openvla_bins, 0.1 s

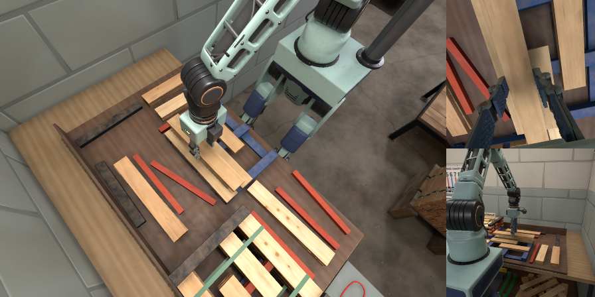R -58 -4 666, -8 42 91, 72 -61 34, 44. Base. Camera 1535, 8 -42 -91

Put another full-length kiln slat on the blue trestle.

142 117 134 128 128 129 64 128 128 128
